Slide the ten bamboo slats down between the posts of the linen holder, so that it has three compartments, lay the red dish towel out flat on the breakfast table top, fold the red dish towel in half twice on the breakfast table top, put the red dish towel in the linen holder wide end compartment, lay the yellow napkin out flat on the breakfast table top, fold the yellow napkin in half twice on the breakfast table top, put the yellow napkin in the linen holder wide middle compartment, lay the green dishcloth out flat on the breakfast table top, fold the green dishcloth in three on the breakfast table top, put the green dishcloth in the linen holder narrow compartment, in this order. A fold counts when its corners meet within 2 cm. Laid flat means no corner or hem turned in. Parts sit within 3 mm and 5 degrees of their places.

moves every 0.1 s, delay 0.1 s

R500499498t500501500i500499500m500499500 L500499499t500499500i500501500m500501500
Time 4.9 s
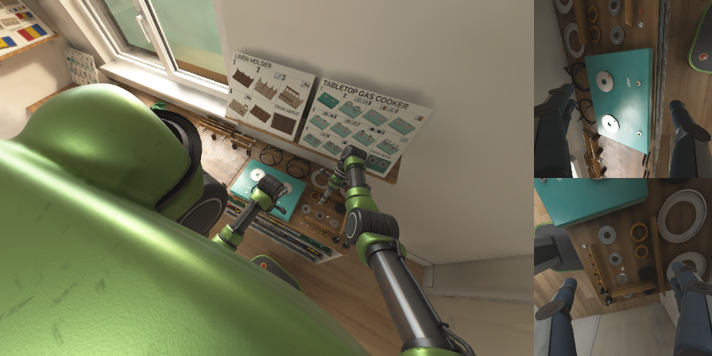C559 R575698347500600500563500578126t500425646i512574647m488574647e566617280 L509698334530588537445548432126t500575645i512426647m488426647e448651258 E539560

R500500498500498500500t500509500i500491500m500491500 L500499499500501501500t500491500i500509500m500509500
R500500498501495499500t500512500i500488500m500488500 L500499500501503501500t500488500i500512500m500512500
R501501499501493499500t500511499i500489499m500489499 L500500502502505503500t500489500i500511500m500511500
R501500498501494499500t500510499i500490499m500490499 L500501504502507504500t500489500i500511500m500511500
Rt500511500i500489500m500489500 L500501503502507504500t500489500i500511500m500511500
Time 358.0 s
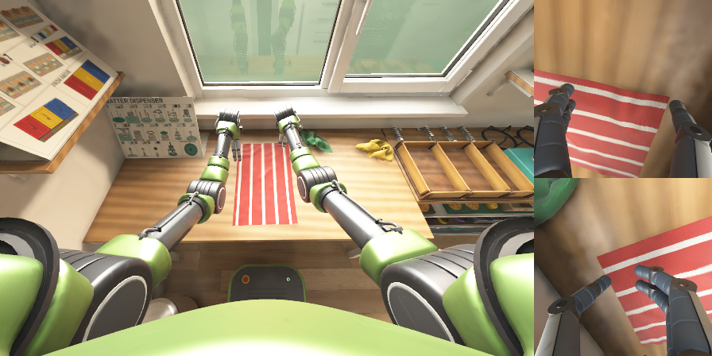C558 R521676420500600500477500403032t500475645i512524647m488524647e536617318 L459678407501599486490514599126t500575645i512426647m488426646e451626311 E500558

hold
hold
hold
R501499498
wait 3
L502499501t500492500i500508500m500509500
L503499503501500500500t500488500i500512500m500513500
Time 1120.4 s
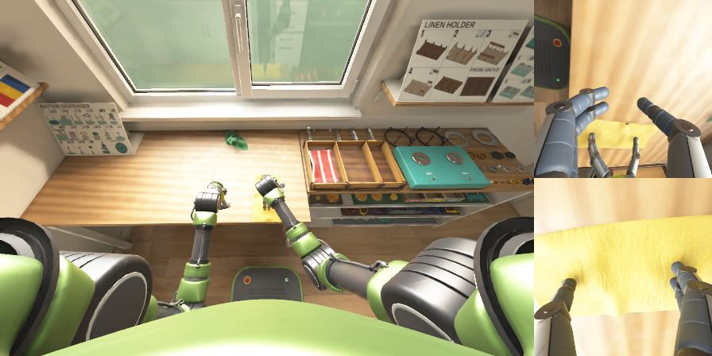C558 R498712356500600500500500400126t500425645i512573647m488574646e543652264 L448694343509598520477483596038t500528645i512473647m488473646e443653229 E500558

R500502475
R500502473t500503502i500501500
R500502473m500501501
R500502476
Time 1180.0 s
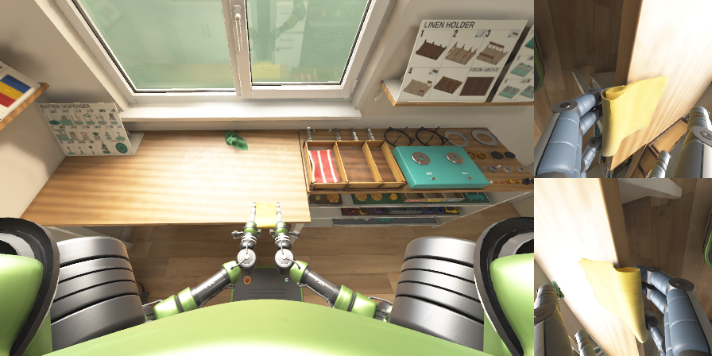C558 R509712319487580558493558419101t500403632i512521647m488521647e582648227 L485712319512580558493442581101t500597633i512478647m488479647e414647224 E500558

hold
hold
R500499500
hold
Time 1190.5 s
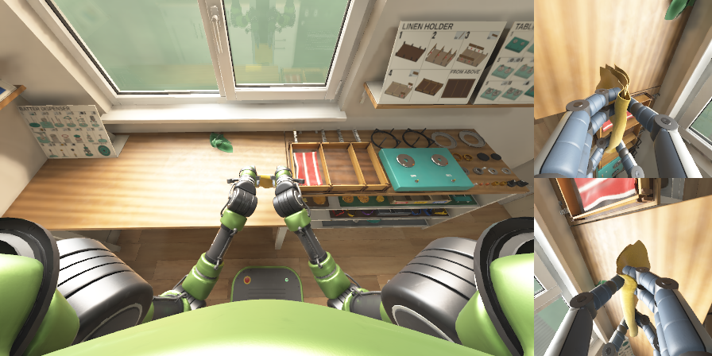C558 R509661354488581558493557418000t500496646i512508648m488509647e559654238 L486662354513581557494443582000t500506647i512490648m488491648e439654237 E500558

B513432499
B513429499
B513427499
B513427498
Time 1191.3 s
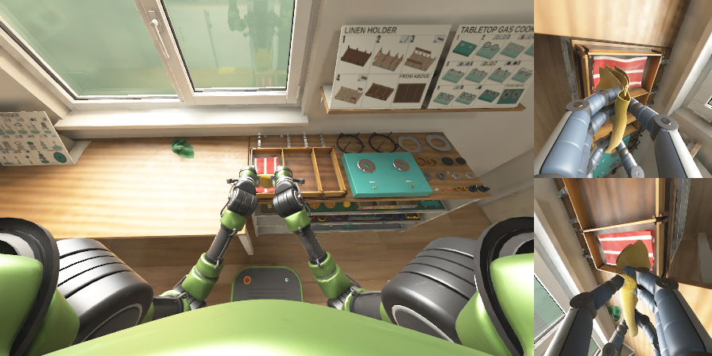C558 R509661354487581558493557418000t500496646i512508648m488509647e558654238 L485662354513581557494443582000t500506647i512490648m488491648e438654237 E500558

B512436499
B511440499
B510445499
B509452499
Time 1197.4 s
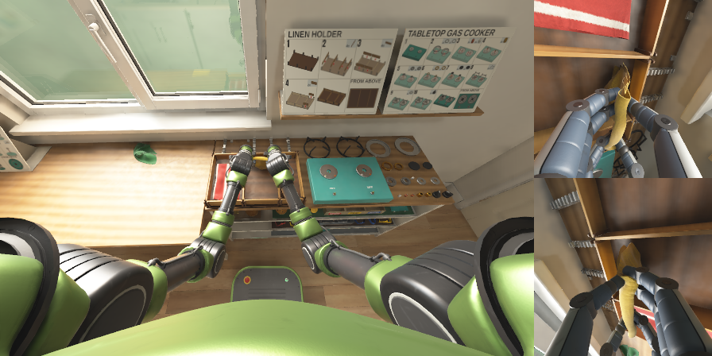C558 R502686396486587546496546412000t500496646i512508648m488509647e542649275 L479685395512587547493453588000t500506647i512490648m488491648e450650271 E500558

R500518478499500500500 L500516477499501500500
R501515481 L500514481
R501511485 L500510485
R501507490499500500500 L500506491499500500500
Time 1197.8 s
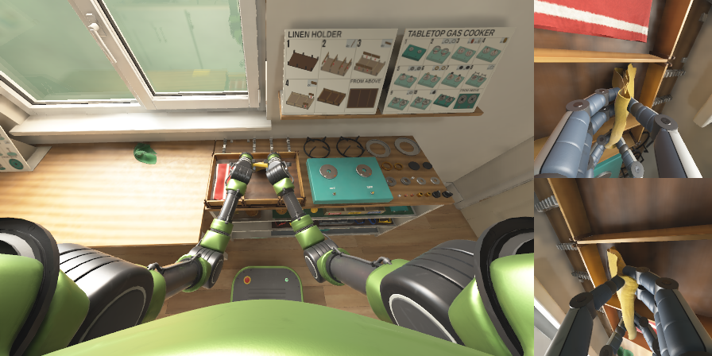C558 R502691389486588546496546411000t500496646i512508648m488509647e544651269 L478690389513588546494454589000t500506647i512490648m488491648e449652265 E500558

hold
hold
hold
hold
hold
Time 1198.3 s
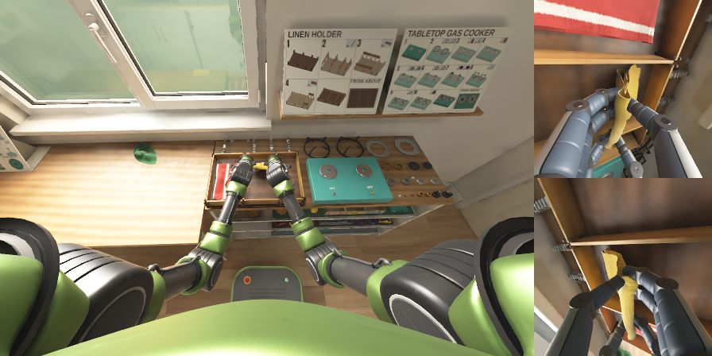C558 R502693388486588545496545411000t500496646i512508648m488509647e544651267 L478692387513588546494455589000t500506647i512490648m488491648e449652263 E500558

hold
R500499499
L500498498
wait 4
R500503495 L500503494
R501507490499500500500 L500508489499500500500
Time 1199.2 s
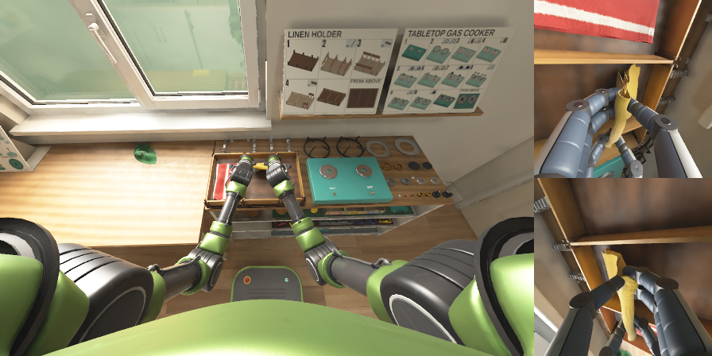C558 R502693388486588545496545411000t500496646i512508648m488509647e544651267 L478691387513588546494455589000t500506647i512490648m488491648e449653263 E500558

R501513482498499500500 L500515482498500500500
R501517477497499500500 L501519478497500500500
R500519474496499500500 L501521475495501500500
R500520475494499500500 L501522475494501500500
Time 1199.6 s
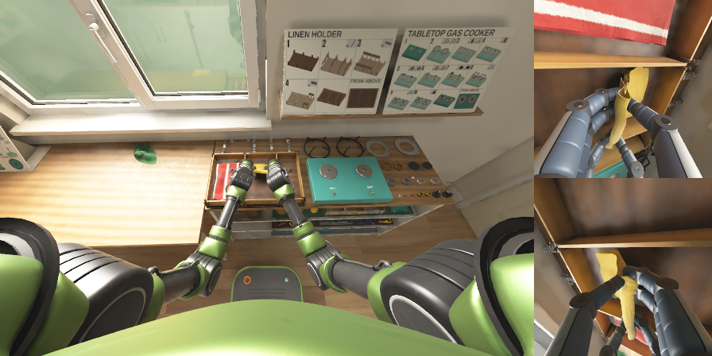C558 R502697383485589543497543410000t500496646i512508648m488509647e545652264 L479696382513589544494457590000t500506647i512490648m488491648e448653259 E500558

R501519478493499500500 L502520477493501500500
R501517481492499499500 L502519480492501500500
R501515483491499499500 L502516484491501500500
R501511486491499500500 L501512487491502500500
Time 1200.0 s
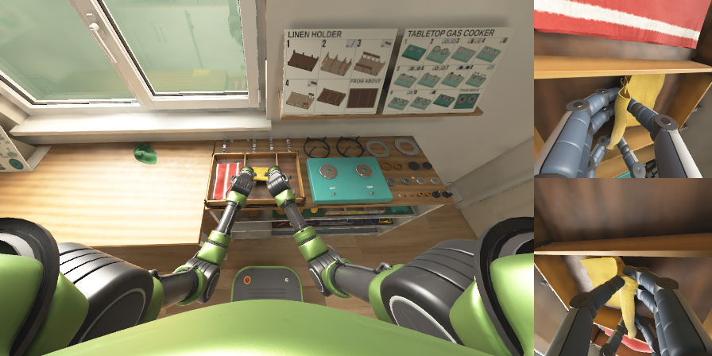C558 R503703376486592536498536407000t500496646i512508648m488509647e547653261 L479703375513592536495464593000t500506647i512490648m488491648e447654256 E500558

R500508490492499500500 L500508491492501500500
R500505493494499500500 L500504493494501500500
hold
hold
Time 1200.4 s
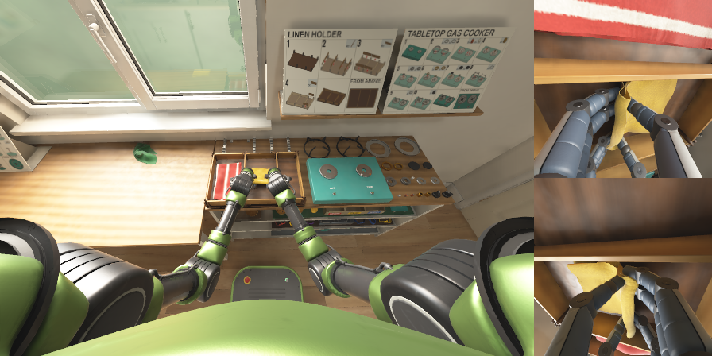C558 R503706373485595529499529404000t500496646i512508648m488509647e547653261 L479706372514595529496471596000t500506647i512490648m488491648e447654256 E500558

R500500499
L500500499
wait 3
R500500499499500500500t500530479i500475486m500474486 L500499499499500500500t500468479i500527485m500527485
R500500499497500500500t500517488i500487492m500486492 L499499498498501500500t500482488i500515491m500515491
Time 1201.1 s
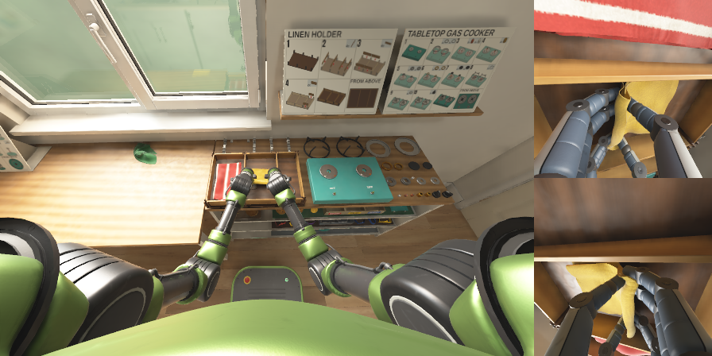C558 R503706372486595528499528404000t500496646i512508648m488509647e546653261 L479706372514595528496473596000t500506647i512490648m488491648e447654257 E500558

R500500498496499500500t500488499i500511499m500510499 L499499497496501500500t500510498i500491498m500490498
R500499497494499500500t500469500i500527500m500523500 L499499497494501500500t500528500i500477499m500474499
R499499495492499500500t500468501i500531500m500528500 L499498496491501500500t500530501i500472500m500470500
R499498495490499500500t500474500i500522500m500523500 L499498495489501501500t500525500m500478500
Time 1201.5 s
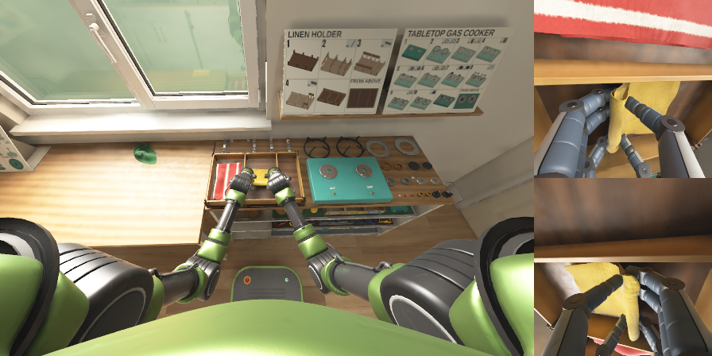C558 R502706372485596525500525403003t500492644i512512646m488512646e546653263 L479706371514596525497475597005t500510644i512487646m488488646e447654258 E500558

R500498494488498500500t500489499i500510499m500512499 L500497494488502501500t500512499m500490499
R500497494487498500500t500496500i500503500 L500497494488502500500t500504500i500497500
R501495494488498500500m500501500 L500495494488502500500t500501500
R500492496489498499500 L500493496489501500500
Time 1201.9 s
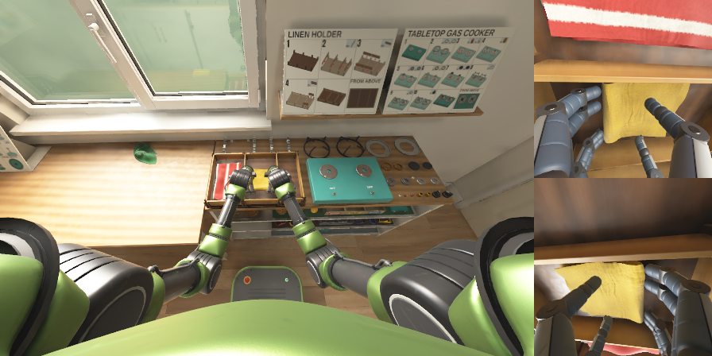C558 R502706370485598512501512401060t500461645i512538646m488538646e545652266 L479705369514598512499488599060t500539646i512462647m488462646e448653262 E500558

R500492497491499499500 L500493496491501500500
R500493498494499500500 L501493498494501500500m500501500
R500495499496499500500
hold
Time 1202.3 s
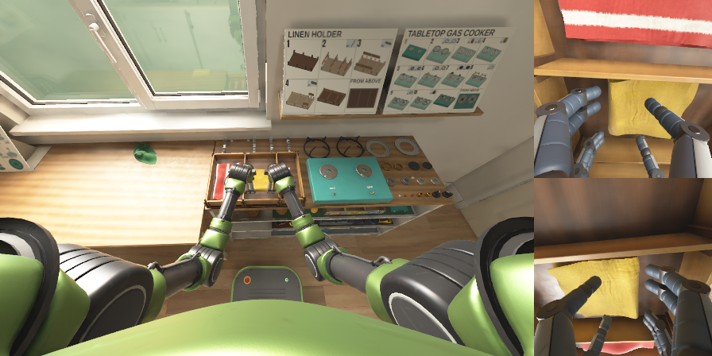C558 R502704369486599502503502400060t500461646i512539647m488538646e544650270 L479704368514599502500498600061t500539646i512462647m488461646e449652266 E500558

R500498499
L500499499
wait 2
R500495500 L500495500
R500491501 L500491501
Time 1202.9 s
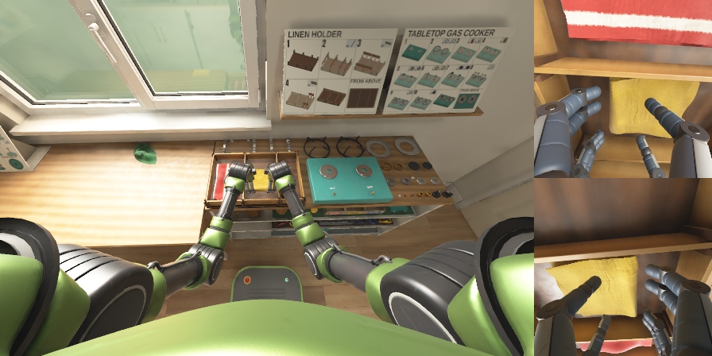C558 R502704369486599500504500400060t500461646i512539647m488538646e543650271 L479703368514599501500499600060t500539646i512462647m488462646e449652266 E500558

R500483505 L500483505
R500478509 L499477509
R501475515 L501474514
R502476519 L502476519
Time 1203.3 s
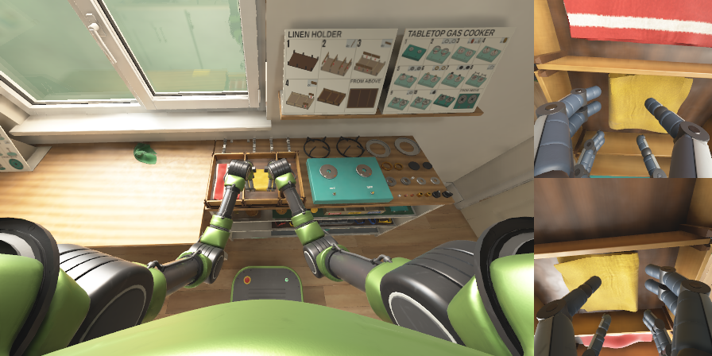C558 R502700370486599500504500400060t500461646i512539647m488538646e543650272 L479699369514599501500499600060t500539646i512462647m488462646e449651268 E500558

R504477525 L505479525
R506480529 L506481531
R507484528 L506485530
R506489524 L505490525
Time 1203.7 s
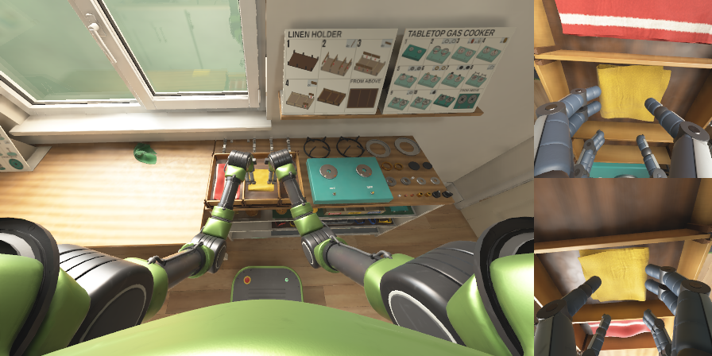C558 R503693378486599500504500400060t500461646i512539647m488538646e541647279 L480692377514599501500499600060t500539646i512462647m488462646e451649276 E500558

L503494515
R502496507 L502497507500500500500
hold
hold
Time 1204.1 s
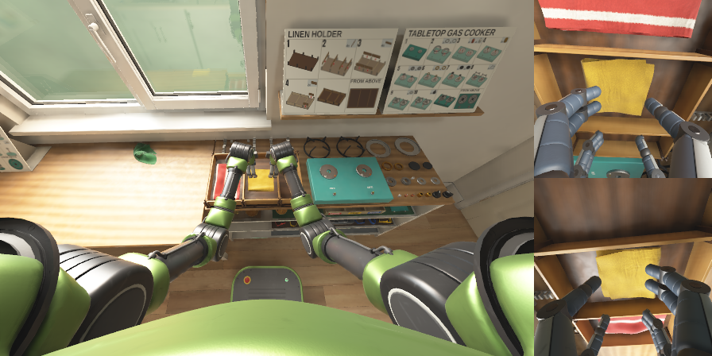C558 R505690383486599499504500400060t500461646i512539647m488538646e540645284 L481690383514599500500500600060t500539646i512462647m488462646e453646282 E500558

hold
hold
R500503500498500500500 L498503497498500500500
R500507501495500500500 L496507495495501500500
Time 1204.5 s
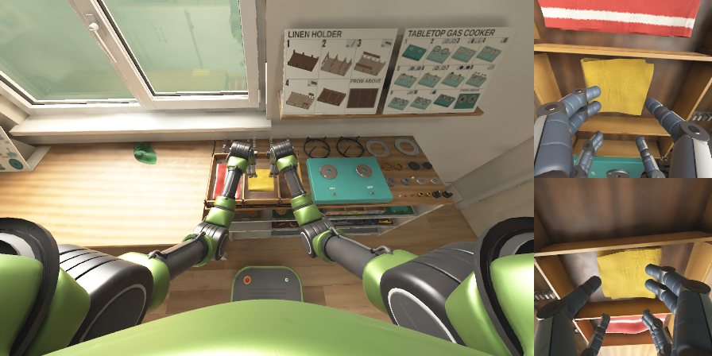C558 R505690384486599500504500400060t500461646i512539647m488538646e541645285 L481690383514599500500500600060t500539646i512462647m488462646e453646282 E500558

R500515502491499500500 L493514491491501500500
R500521503487498499500 L491519489487502500500
R499524503485498499500 L490521489485502500500
R499523503485498499500 L491521490484502500500
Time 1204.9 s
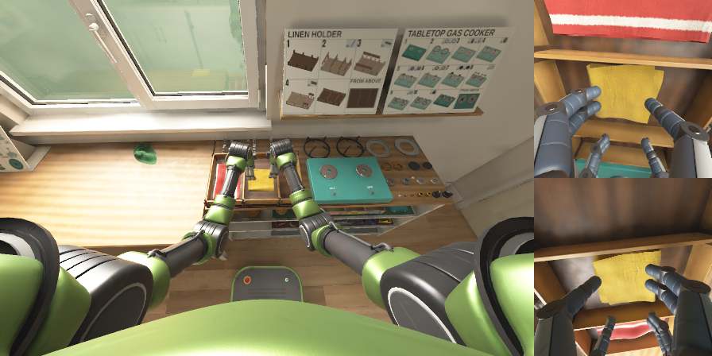C558 R505695385486598489505490401060t500461646i512539647m488538646e540642289 L479694381514599490502510600060t500539646i512462647m488462646e452645284 E500558

R499521502487498500500 L493520492487502500500
R500519501490499500500 L495518493489502500500
R500518501492499500500 L496517494492501500500
R499516501494499500500 L497515496493501500500
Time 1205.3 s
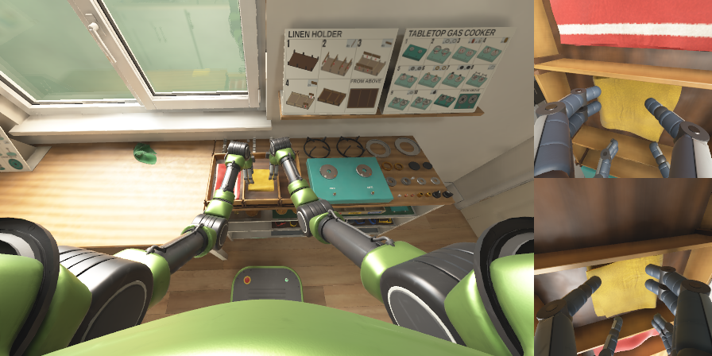C558 R504702385487596475507476403060t500461646i512539647m488538646e538636298 L477701378514596475504524597060t500539646i512462647m488462646e452643288 E500558

R499513501495499500500 L498512497
R499510500 L499509498496501500500
R499506499498500500500
R500503498
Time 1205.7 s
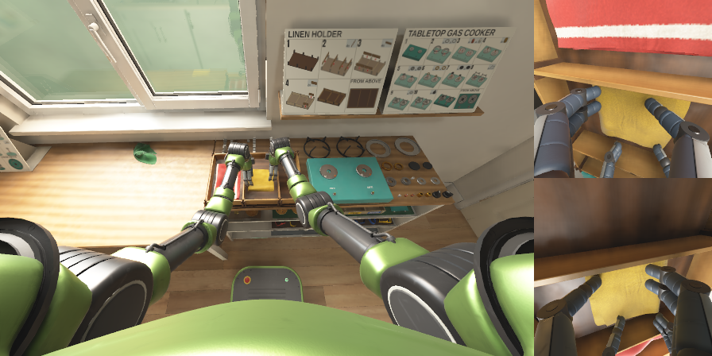C558 R504706386487595470508471405059t500462645i512539647m488538646e537632303 L476705377513594470505530595060t500539646i512462647m488462646e452641291 E500558

L500500499
hold
Rt500498500
hold
Rt500497501 L500500500
L501500501
Rt500496501 L501500503
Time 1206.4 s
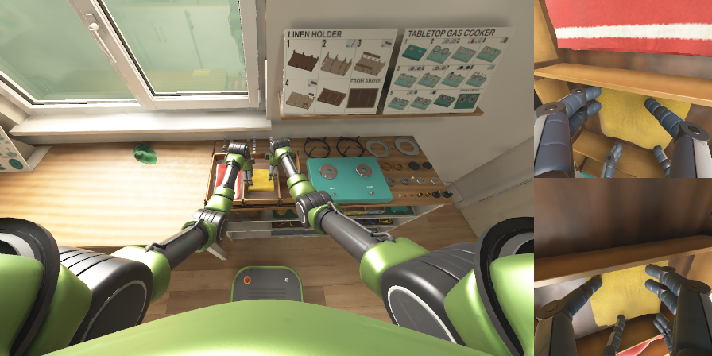C558 R504706386487595470507471405059t500462645i512539647m488538646e536632304 L476705377513594469505530595060t500539646i512462647m488462646e452641293 E500558

L501500504
L502500505
L502499505
Rt500496501 L502499505
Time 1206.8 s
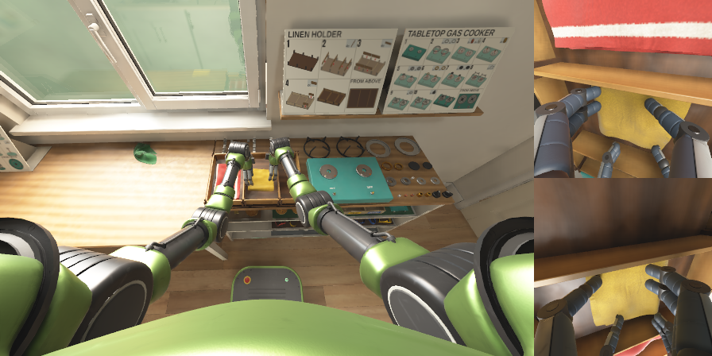C558 R504706386487595470507471405059t500462645i512539647m488538646e536632304 L476706379513594469505530595060t500539645i512462647m488462646e452640294 E500558

L501499505
Rt500495501 L501500504
hold
hold
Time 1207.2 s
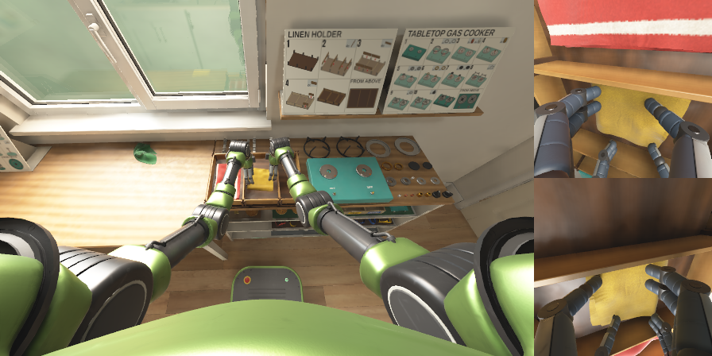C558 R504706386487595470507471405059t500462646i512539647m488538646e536632304 L477706380513594469505530595060t500539645i512462647m488462646e453639296 E500558

Rt500495500
hold
Rt500494500
hold
Lt500501500
hold
L500500500
hold
Rt500494501
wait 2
L500495500501500500500
L500490500502499500500
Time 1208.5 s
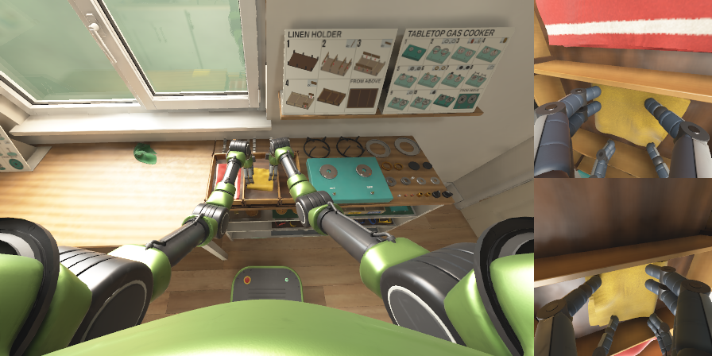C558 R504706386487595470507471405060t500461645i512539647m488538646e536632304 L477706381513594469505530595060t500539645i512462647m488462646e453638297 E500558

L501485500503499500500
L501484500
Rt500493501 L501488499502500500500
hold
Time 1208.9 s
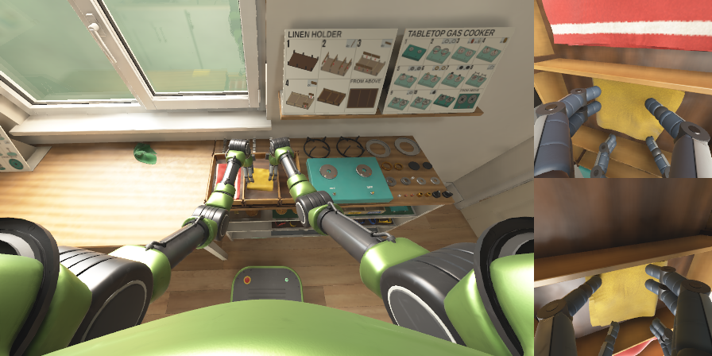C558 R504706386487595470507471405060t500461646i512539647m488538646e536632304 L477702381514595472504528596060t500540645i512462647m488462646e453639295 E500558

L500497499
hold
L500499500
Rt500493500
hold
Lt500504500i500496500m500495500
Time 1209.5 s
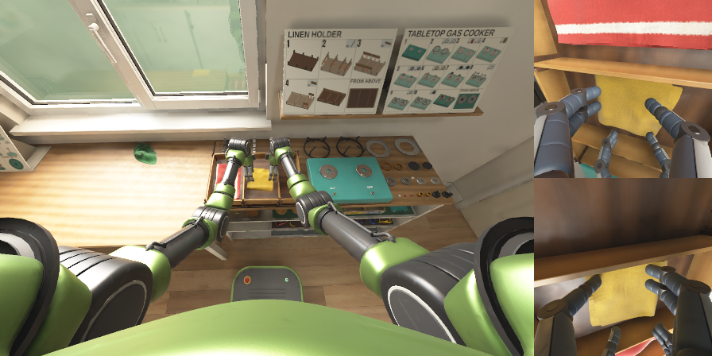C558 R504706386487595470507471405060t500461646i512539647m488538646e536632304 L477700381514595473504527596060t500540645i512462647m488462646e453640294 E500558

L500496500503499500500t500512500i500487500m500487500
L501492500506499500500t500520500i500480500m500479500
L501489501508499500500t500525500i500475500m500478500
L502487502509499500500m500482500
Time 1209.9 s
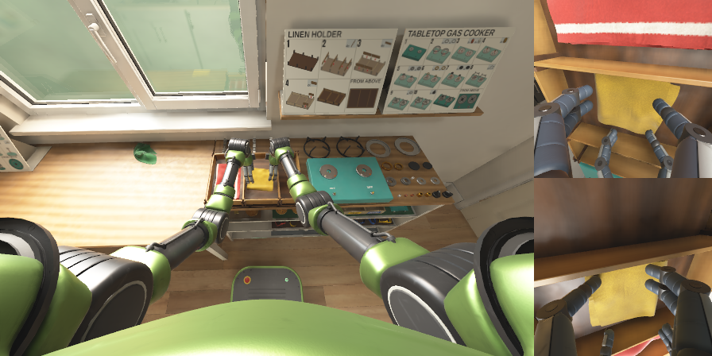C558 R504706386487595470507471405060t500461645i512539647m488538646e536632304 L477699381514596476504524597091t500555646i512447647m488446647e453640293 E500558

L502488502509499500500i500490499
L503487502509499500500
L503488501509499500500
L503489502509498500500
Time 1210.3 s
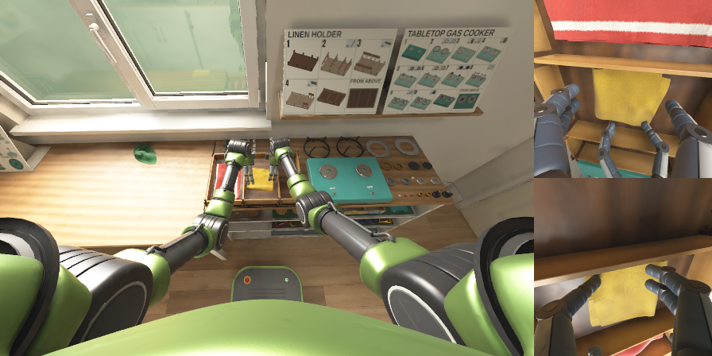C558 R504706386487595470507471405061t500460645i512539647m488538646e536632304 L478695383514598486503514599119t500569646i512433647m488432647e452643289 E500558

Rt500494501 L503492501507499500500
hold
hold
hold
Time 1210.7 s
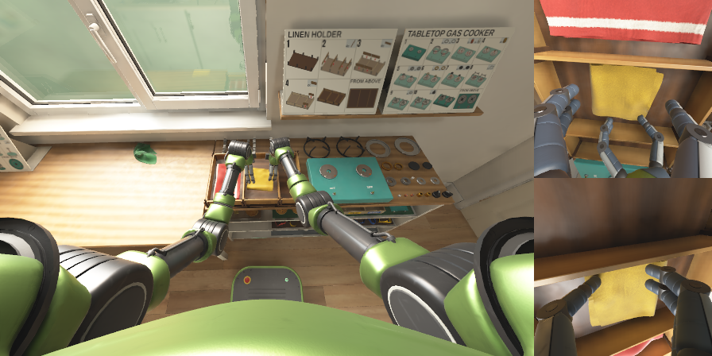C558 R504706386487595470507471405061t500460646i512539647m488538646e536632304 L479693383514599493501507600120t500569646i512432647m488432647e452645286 E500558

Rt500495500
hold
L499503500
L499508500499500500500
L498517500497500500500
L497524501496500500500
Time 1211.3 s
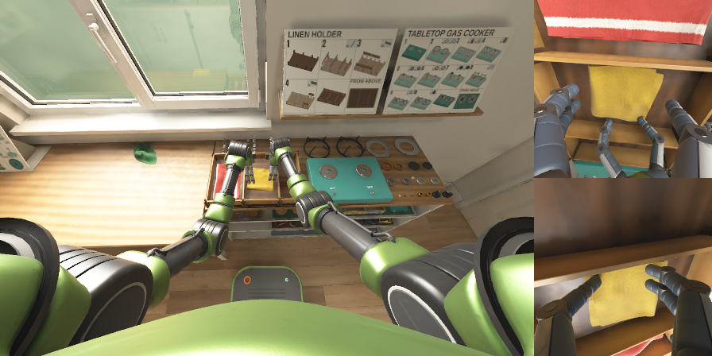C558 R504706386487595470507471405060t500461645i512539647m488538646e536632304 L479694383514599493502507600120t500569646i512432647m488432647e452645285 E500558

L497528501496500500500
L498527501497500500500
L499523501
Rt500494501 L500520500499500500500
